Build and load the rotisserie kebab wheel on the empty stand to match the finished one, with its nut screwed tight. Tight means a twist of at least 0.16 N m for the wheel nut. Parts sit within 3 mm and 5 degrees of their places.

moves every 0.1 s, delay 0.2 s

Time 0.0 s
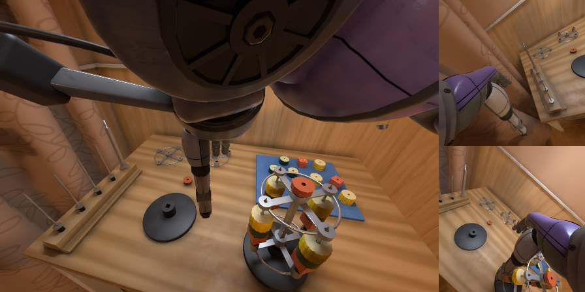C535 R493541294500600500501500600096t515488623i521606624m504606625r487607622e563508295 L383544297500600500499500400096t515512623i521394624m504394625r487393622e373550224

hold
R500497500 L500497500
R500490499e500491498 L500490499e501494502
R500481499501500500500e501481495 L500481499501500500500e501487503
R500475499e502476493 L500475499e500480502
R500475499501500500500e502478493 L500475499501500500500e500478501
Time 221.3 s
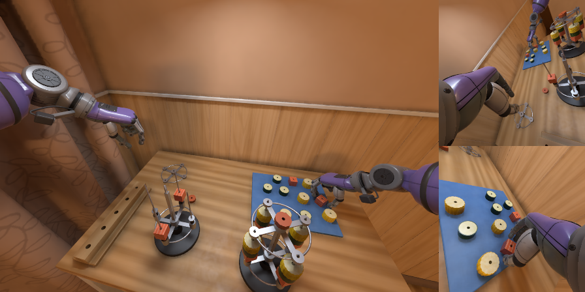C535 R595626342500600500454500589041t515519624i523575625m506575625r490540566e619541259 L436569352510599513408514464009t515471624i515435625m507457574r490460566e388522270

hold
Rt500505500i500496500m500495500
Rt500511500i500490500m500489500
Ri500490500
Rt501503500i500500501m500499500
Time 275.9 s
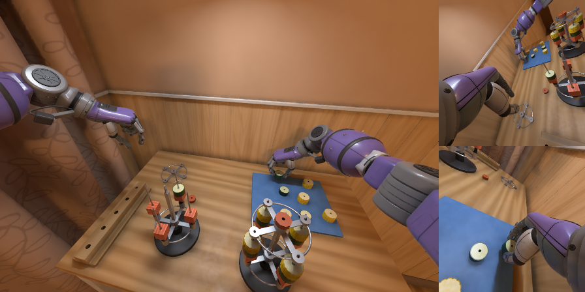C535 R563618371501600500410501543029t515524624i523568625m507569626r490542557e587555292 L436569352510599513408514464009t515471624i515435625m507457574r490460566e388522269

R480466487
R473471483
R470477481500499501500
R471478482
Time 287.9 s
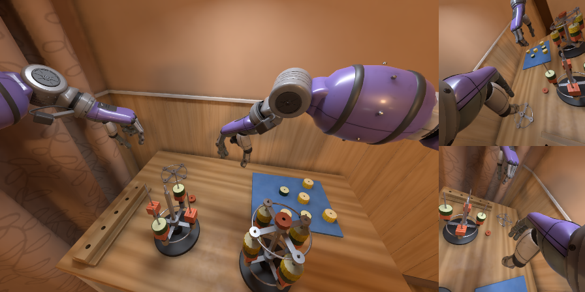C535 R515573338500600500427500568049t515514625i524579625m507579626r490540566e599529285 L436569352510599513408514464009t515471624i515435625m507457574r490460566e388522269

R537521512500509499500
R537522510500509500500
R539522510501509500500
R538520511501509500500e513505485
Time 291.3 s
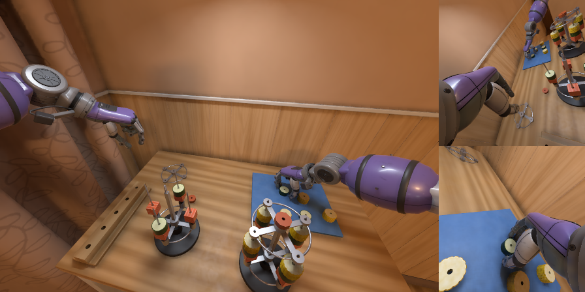C535 R566627355500600500460500592048t515515625i524578625m507579626r490540566e610551272 L436569352510599513408514464009t515471624i515435625m507457574r490460566e388522269

Rt501507499i500497500m500497499r500500499
Rt500503500i500496500m500495500r500500501
Rm500496500r500500501
Rt500503500i500495500m500495500
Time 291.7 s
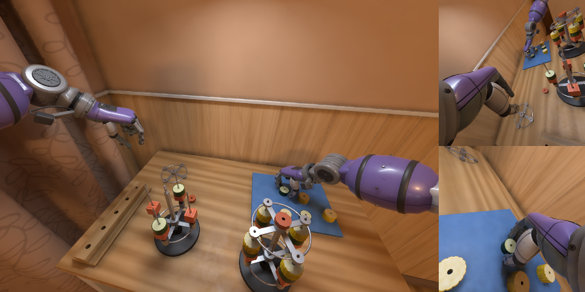C535 R566627355500600500460500592035t515522624i524573625m507573625r490540566e610551272 L436569352510599513408514464009t515471624i515435625m507457574r490460566e388522269

Rt500501500i499500500m500499500
Rt501505499i500499499m500498499r500500498
Rt501510498i499497499m499496499r500500497
Rt501509498r500500497
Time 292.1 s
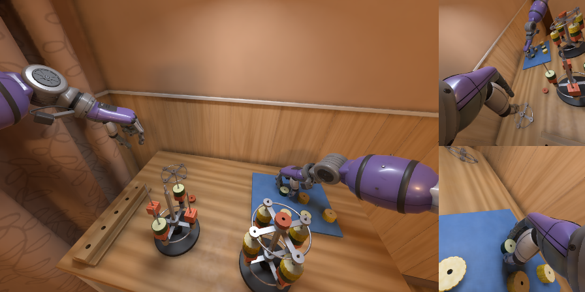C535 R566627355500600500460500592032t515523624i523570625m507570625r490540566e610551272 L436569352510599513408514464009t515471624i515435625m507457574r490460566e388522269

Ri500495500m500495499r500500497
Ri500494499r500500497
Rt500508499r500500497
Rr500500497
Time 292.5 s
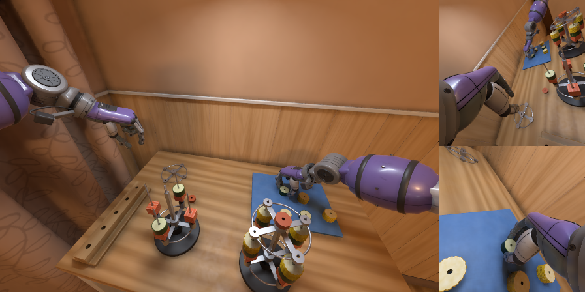C535 R566627355500600500460500592029t515525624i524570625m506569625r490540563e610551272 L436569352510599513408514464009t515471624i515435625m507457574r490460566e388522269

hold
R499495500t500510498r500501497
R499490500
R500484499
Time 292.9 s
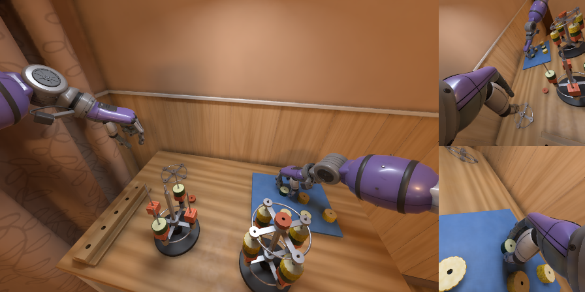C535 R565626355500600500460500592029t515524624i524569625m507569625r490541559e610551272 L436569352510599513408514464009t515471624i515435625m507457574r490460566e388522269

R500479499t501509498i499496499r500501499
R499473500e504486498
R497470499
R490466497t502509498r500501499
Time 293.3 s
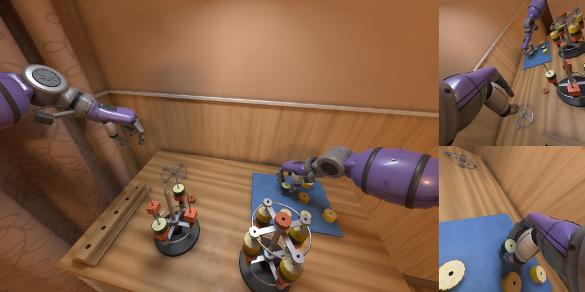C535 R565617354500600500460500592029t514524624i524569625m507569625r490542557e612547271 L436569352510599513408514464009t515471624i515435625m507457574r490460566e388522269

R482463495
R473466492
R467472490499499500500
R465474489
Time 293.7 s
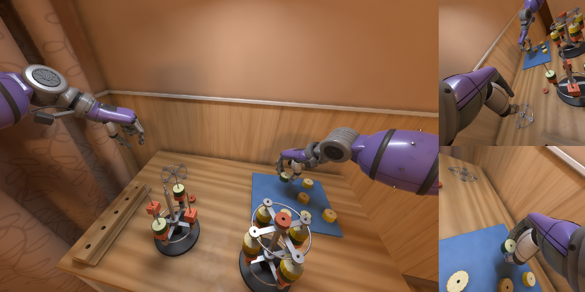C535 R558602352500600500460500592029t515524624i523569625m507569625r490543556e612542271 L435569352510599513408514464009t515471624i515435625m507457574r490460566e388522269

R466474488500499500500e493488510
R466474489
R466475490500499500500
R466476491
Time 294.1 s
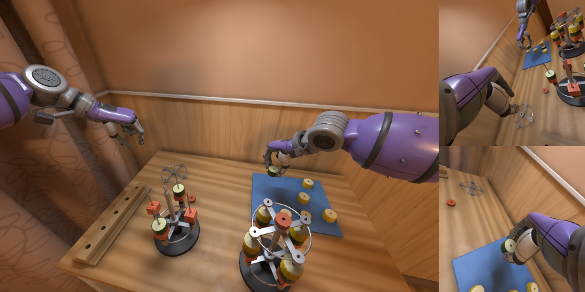C535 R543591347500600500459500591029t515524624i523569625m507569625r490543556e609537275 L436569352510599513408514464009t515471624i515435625m507457574r490460566e388522269

R466476490499499500500
R465475490
R464477489500499500500e481485516
R464478487500499500500e480484516
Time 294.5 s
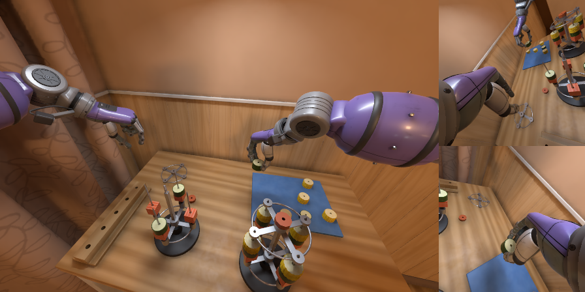C535 R527580343500600500458500591029t515524624i523569625m507569625r490543556e603533282 L436569352510599513408514464009t515471624i515435625m507457574r490460566e388522269

R463480484500499500500e479486516
R462486481e478490516
R463489478500499500500t500509498e476490515
R463495475500498500500e476492514
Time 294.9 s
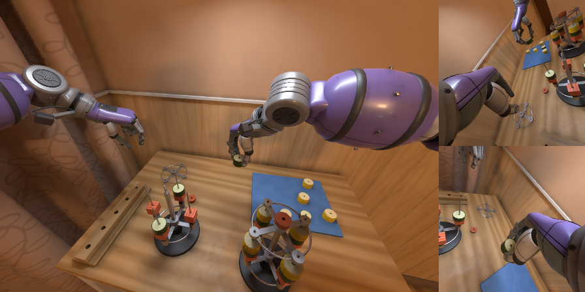C535 R511571336500600500457500590029t515525624i523569625m507569625r490543556e594527289 L435569352510599513408514464009t515471624i515435625m507457574r490460566e388522269

R465499475
R466499475
R468500476499499500500
R471501479
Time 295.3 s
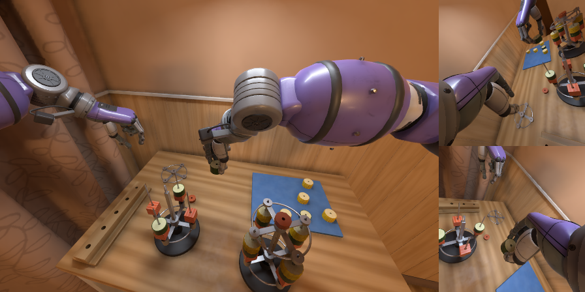C535 R496570325500600500455500589029t515525624i523569625m507569625r490543556e582524296 L436569352510599513408514464009t515471624i515435625m507457574r490460566e388522270

R475502481500499500500
R481504485
R485506488e485498504
R489507491
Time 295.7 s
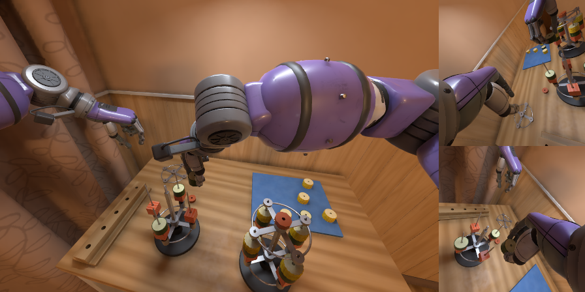C535 R485571317501600500454500589029t515525624i523569625m507569625r490543556e572523300 L436569352510599513408514464009t515471624i515435625m507457574r490460566e388522270

R491505494500499501500
hold
R499500499500500500500
R500500500
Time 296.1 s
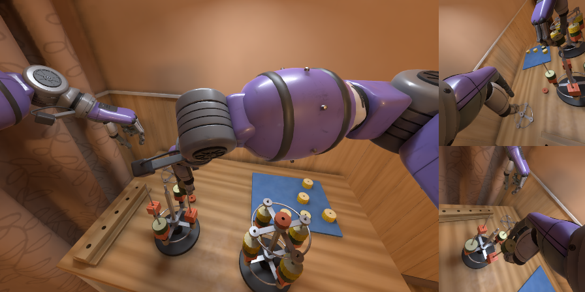C535 R481574315500600500453500589029t515525624i523569625m507569625r490543556e568524301 L436570352510599513408514464009t515471624i515435625m507457574r490460566e389522270

hold
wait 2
R501500500
hold
R501501501
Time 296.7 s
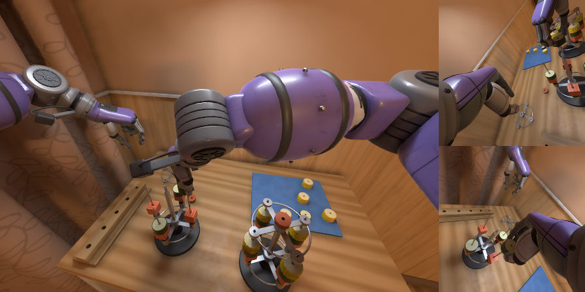C535 R481574314500600500454500589029t515525624i523569625m507569625r490543556e568524301 L436570352510599513408514464009t515471624i515435625m507457574r490460566e389522270

R501502501
R501503500
R500503500
R500503500
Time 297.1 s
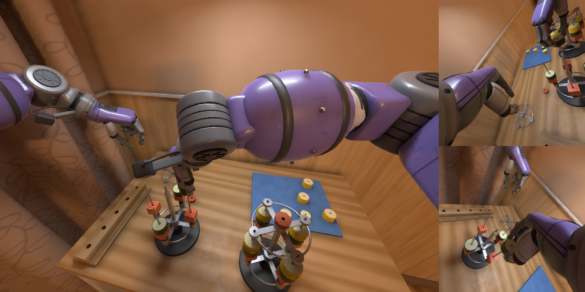C535 R481574315500600500454500589029t515525624i523569625m507569625r490543556e568524301 L436570352510599513408514464009t515471624i515435625m507457574r490460566e388522270

R500504500
R500505500
R500505500
R500505500
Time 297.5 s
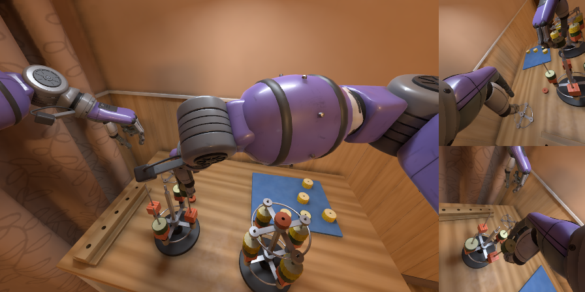C535 R481576315500600500454500589029t515525624i523569625m507569625r490543556e568525301 L436570352510599513408514464009t515471624i515435625m507457574r490460566e388522270

R500505500
R500506500
R500506500
R500505500
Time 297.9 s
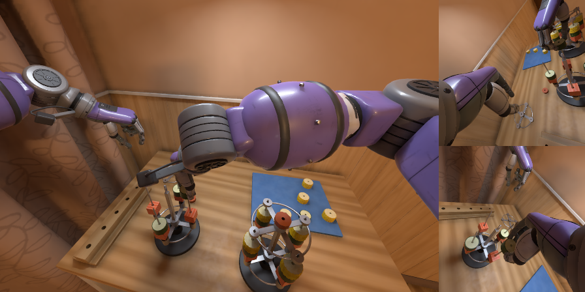C535 R481578315500600500454500589029t515525624i523569625m507569625r490543556e568527301 L436570352510599513408514464009t515471624i515435625m507457574r490460566e388522270

R500505500
R501506500
R501506500
R500505501m499495498
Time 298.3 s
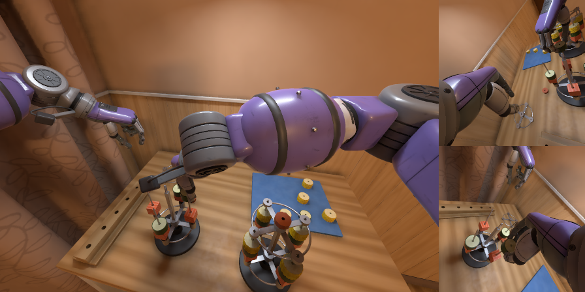C535 R481581315500600500454500589029t515525624i523569625m507569625r490543556e568528301 L436570352510599513408514464009t515471624i515435625m507457574r490460566e388522270

R500505500
R500505500
R500505500
R500505500
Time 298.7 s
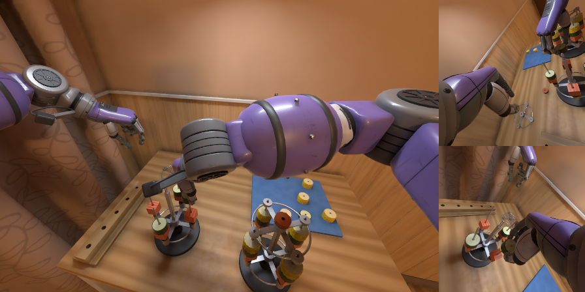C535 R481583315500600500454500589029t515525624i523569625m506568625r490543556e568530302 L435570352510599513408514464009t515471624i515435625m507457574r490460566e388522270

R500506500
R499506500
R499506500
R500506500
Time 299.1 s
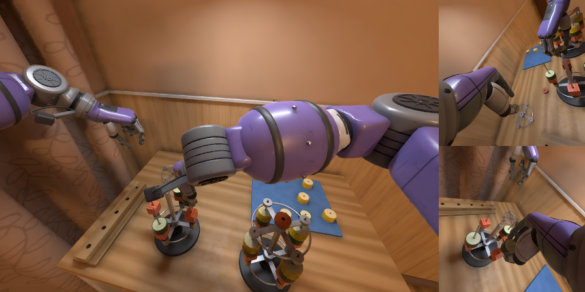C535 R481586315500600500454500589029t515525624i523569625m506568625r490543556e568532302 L436570352510599513408514464009t515471624i515435625m507457574r490460566e388522270

R501505500e500499501
R501505500
R500505500
R500505500
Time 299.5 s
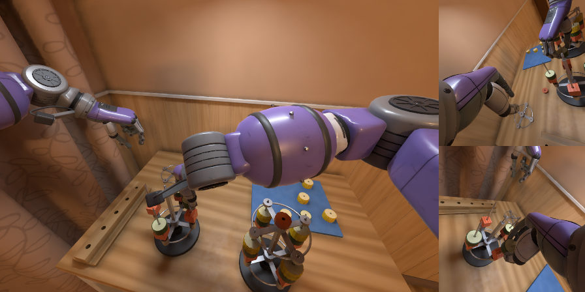C535 R481588315500600500454500589029t515525624i523569625m506568625r490543556e568532302 L436570352510599513408514464009t515471624i515435625m507457574r490460566e388522270

R500506500
R500505500
R500505500
R500505499
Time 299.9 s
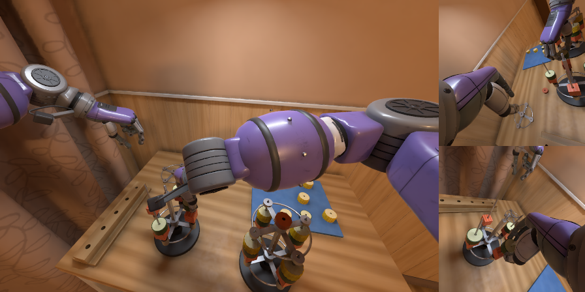C535 R481590315500600500454500589029t515525624i523569625m506568625r490543556e568533302 L436569352510599513408514464009t515471624i515435625m507457574r490460566e388522269

R500505499
R500505499
R500505500
R500506500
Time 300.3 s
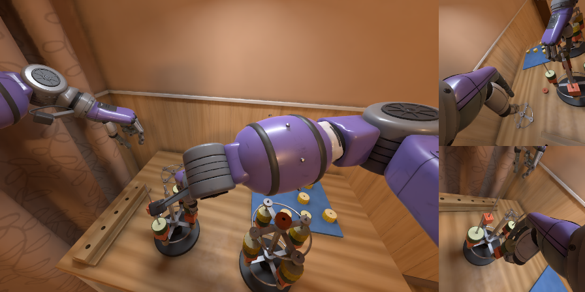C535 R481592314500600500454500589029t515525624i523569625m506568625r490543556e568535302 L436569352510599513408514464009t515471624i515435625m507457574r490460566e388522269

R500506501
R500506501
R500505500
R500504499
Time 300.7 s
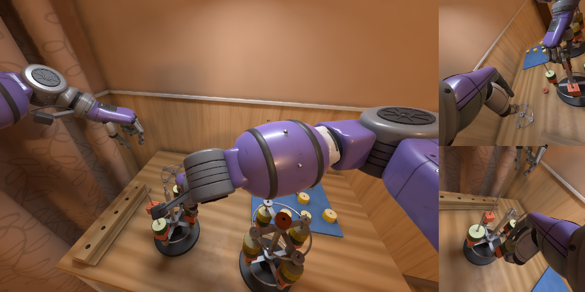C535 R481595314500600500454500589029t515525624i523569625m506568625r490543556e568537302 L436569352510599513408514464009t515471624i515435625m507457574r490460566e388522269

hold
Rt499509498m501496499
hold
hold
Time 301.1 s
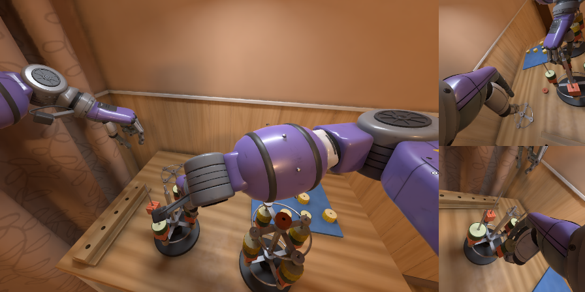C535 R481596314500600500454500589029t515525624i523569625m506568625r490543556e568537302 L436569352510599513408514464009t515471624i515435625m507457574r490460566e388522269

Rt500504499i500498500m500497499
Rt501500500i499500500m499500500
Rt501499500i500501500m499501500
Rt501499500i500502500m500502500
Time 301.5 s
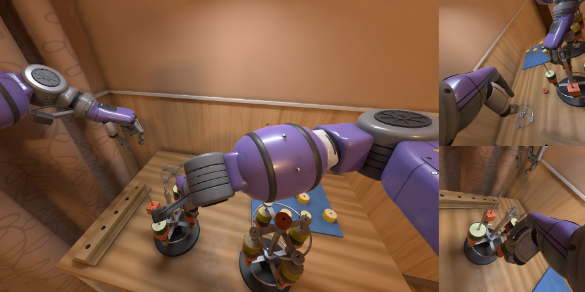C535 R481596314500600500454500589030t513524624i523569625m506569625r490543556e568537302 L436569352510599513408514464009t515471624i515435625m507457574r490460566e388522269

Rt500498500i500502500m500502500
Rt500497500i500503500m500503500
Rt500493500i500507500m500507500r500499504
Rt501494500r500499505
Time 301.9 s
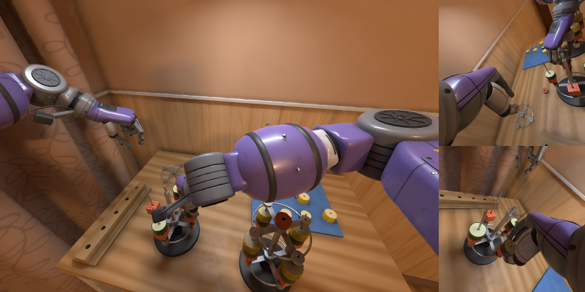C535 R481596314500600500454500589034t514522624i523571625m506571625r490543556e568537302 L436569352510599513408514464009t515471624i515435625m507457574r490460566e388522269

Rm500505500r500499505
Rt501498500r500499505
Ri500501500r500499505
Rr500499504
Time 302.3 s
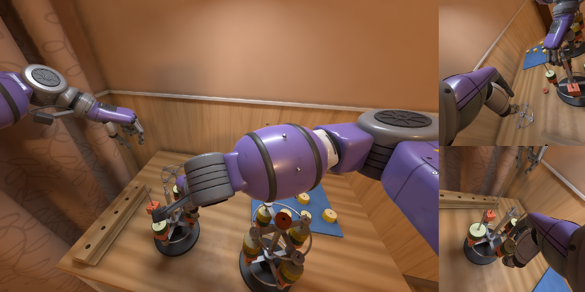C535 R481596314500600500454500589047t515516624i523578625m506579625r490541562e568537302 L436569352510599513408514464009t515471624i515435625m507457574r490460566e388522269

hold
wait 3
R500496500t500499500
R500491500
R500485500
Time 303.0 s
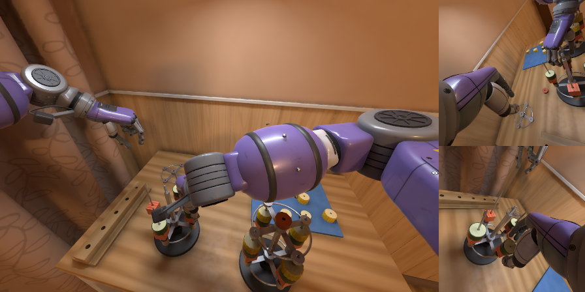C535 R481596314500600500454500589048t515515624i523579625m506579625r490540566e568537302 L436569352510599513408514464009t515471624i515435625m507457574r490460566e388522269

R500480500
R500475500e501481498
R500469500
R499463500
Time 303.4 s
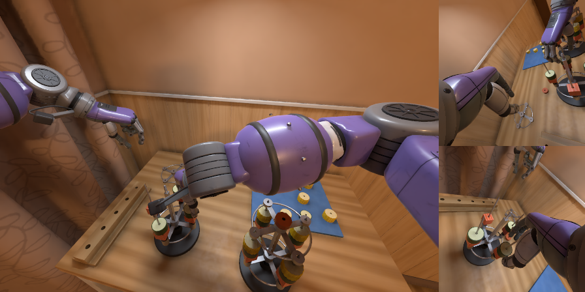C535 R481589314500600500454500589049t515514624i523579625m506579625r490540566e568532302 L436569352510599513408514464009t515471624i515435625m507457574r490460566e388522269

R501463502
R511471509500499500500
R522481518
R529492524500498500500
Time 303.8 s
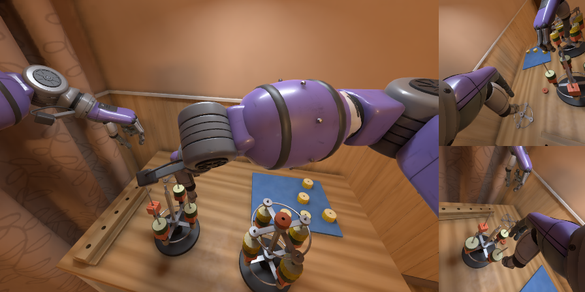C535 R482573315500600500453500588049t515514624i523579625m506579625r490540566e571524300 L435570352510599513408514464009t515471624i515435625m507457574r490460566e388522270

R532499526e532503488
R533503525500498500500e530504487
R534503525500498500500
R536503525500498500500
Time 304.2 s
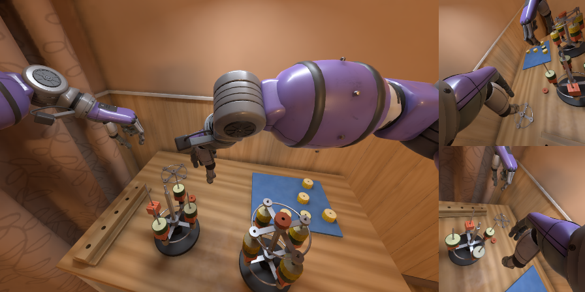C535 R495571325500600500451500587049t515514624i523579625m506579625r490540566e584525295 L436570352510599513408514464009t515471624i515435625m507457574r490460566e388522270

R537503523500498500500
R538506517500498500500
R540511511500498500500
R540514503500498500500
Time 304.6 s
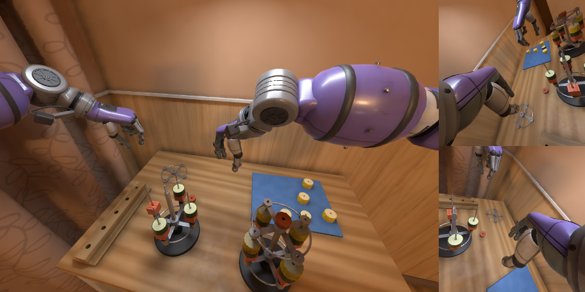C535 R509571334500600500449500586049t515514624i523579625m506579625r490540566e593528290 L436569352510599513408514464009t515471624i515435625m507457574r490460566e388522269

R540516497500498500500e528507474
R538516495
R539517494500499500500
R539519493500498500500
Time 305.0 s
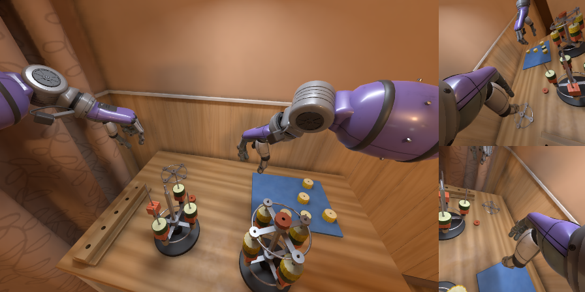C535 R526577336500600500446500584049t515514624i523579625m506579625r490540566e605532279 L436569352510599513408514464009t515471624i515435625m507457574r490460566e388522269

R540519493
R539517493500499499500
R537517493500498499500
R537518493
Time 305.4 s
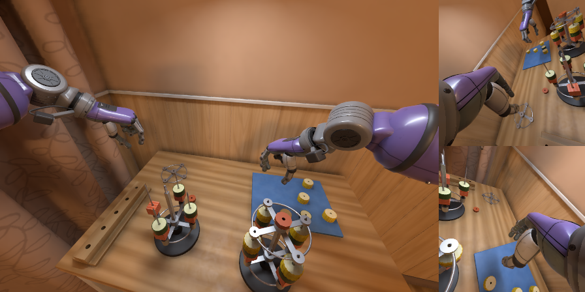C535 R546586333500600500444500583049t515514624i523579625m506579625r490540566e618537263 L436569352510599513408514464009t515471624i515435625m507457574r490460566e388522269

R537518493499499500500
R538518493499498500500
R536520493
R529524494500499500500
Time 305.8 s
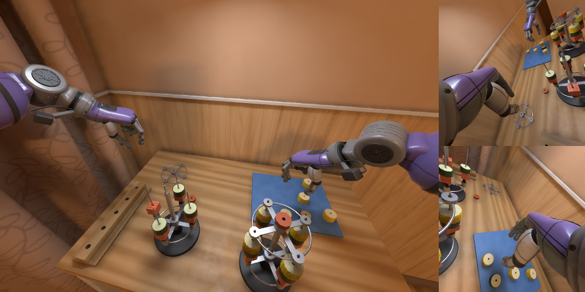C535 R562594330500600500442500581049t515514624i523579625m506579625r490540566e623539251 L436569352510599513408514464009t515471624i515435625m507457574r490460566e388522269

R522529495
R513530497
R506528499
R501525500e498502505
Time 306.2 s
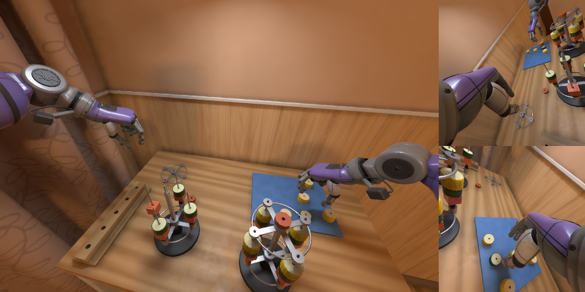C535 R574605327500600500440500580049t515514624i523579625m506579625r490540566e624541246 L435569352510599513408514464009t515471624i515435625m507457574r490460566e388522269

R500521500
R499514500
R499512499
hold
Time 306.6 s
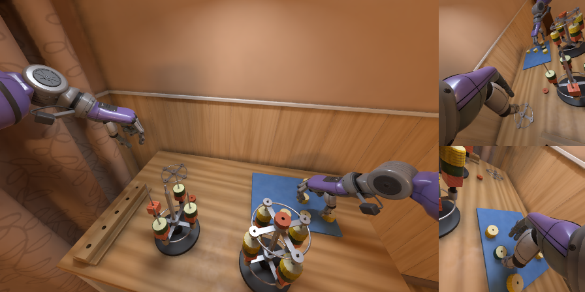C535 R575616328500600499440501580049t515514624i523579625m506579625r490540566e623543248 L436570352510599513408514464009t515471624i515435625m507457574r490460566e389522270

R500501500
R500500500
hold
R500501500
R500506500
R500511500
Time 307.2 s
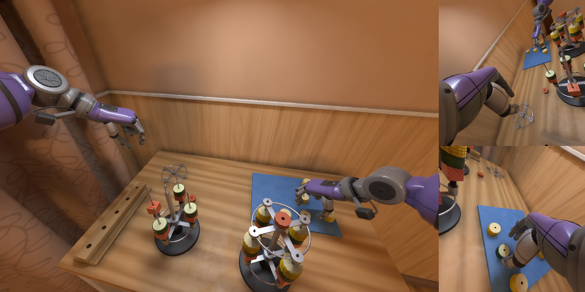C535 R574618328500600500441500580049t515514624i523579625m506579625r490540566e623543249 L436570352510599513408514464009t515471624i515435625m507457574r490460566e389522270

R500516500
R500518501
R500517501
R499512501
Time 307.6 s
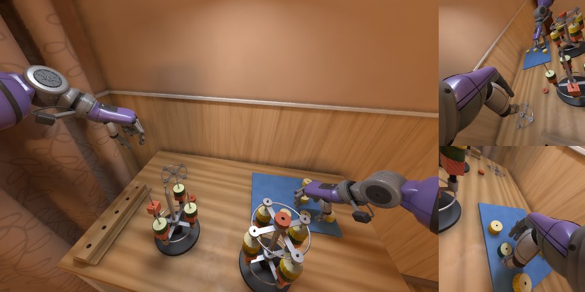C535 R574623328500600499441501580049t515514624i523579625m506579625r490540566e622545251 L436570352510599513408514464009t515471624i515435625m507457574r490460566e389522270

R500506500
hold
R500500500
hold
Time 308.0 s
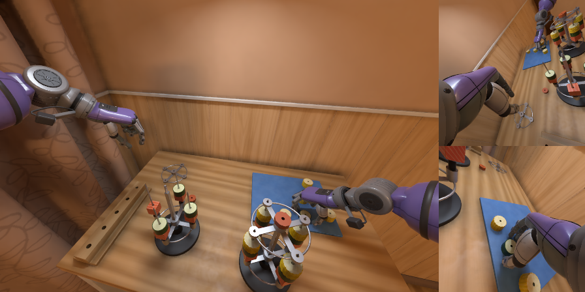C535 R574627328500600500441500580049t515514624i523579625m506579625r490540566e622546252 L435570352510599513408514464009t515471624i515435625m507457574r490460566e389522270

R500500500t500503500i500498500m500497500
Rt500509500i500492500m500492500
Rt500502500i500499500m500499500
Rt500506500i500498500m500498500r500500499
Rt500502500i500497500m500496500r500499500
